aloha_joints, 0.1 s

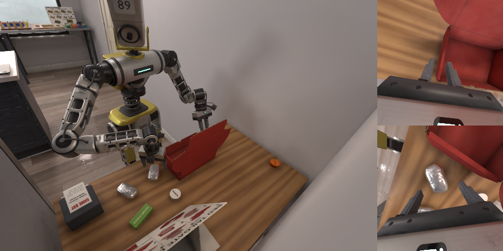R joints 45 47 -66 114 63 -88 -63, 366 -172 882, -2 8 -100, 84 54 3, 89. L joints 10 25 -21 128 22 -100 25, 406 177 932, 42 -10 -90, -16 -99 3, 30. Torso joints 484. Base. Camera 806 -519 1567, -47 63 -61, 76 65 8
[0.174, 0.435, -0.358, 2.230, 0.387, -1.748, 0.433, 0.27, 0.792, 0.823, -1.148, 1.982, 1.096, -1.539, -1.101, 0.81, 0.484, 0.000, 0.000, 0.000]

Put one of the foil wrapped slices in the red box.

[0.173, 0.435, -0.358, 2.230, 0.387, -1.747, 0.432, 0.27, 0.812, 0.809, -1.179, 1.949, 1.099, -1.556, -1.234, 0.78, 0.484, 0.000, 0.000, 0.000]
